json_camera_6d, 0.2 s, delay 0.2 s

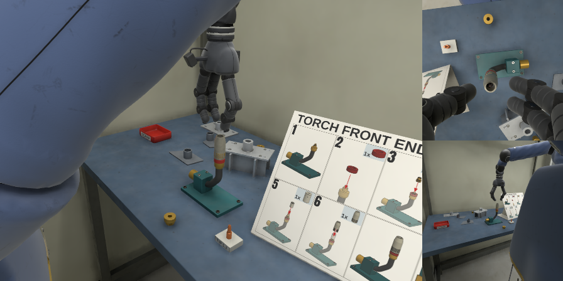R 15 -53 743, -2 91 41, -49 -36 79, 43, tips 0 -34 177, 15 32 178, -15 32 178. Camera 495, 2 -91 -41
{"arm": {"position": [0.015, -0.053, 0.743], "rotation": [-0.869, 0.183, -0.459, -0.494, -0.363, 0.790], "gripper": 0.043, "thumb": [0.000, -0.034, 0.177], "index": [0.015, 0.032, 0.178], "middle": [-0.015, 0.032, 0.178]}}

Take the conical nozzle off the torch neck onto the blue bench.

{"arm": {"position": [0.022, -0.040, 0.747], "rotation": [-0.869, 0.182, -0.460, -0.494, -0.363, 0.790], "gripper": 0.044, "thumb": [0.000, -0.034, 0.177], "index": [0.015, 0.032, 0.178], "middle": [-0.015, 0.032, 0.178]}}
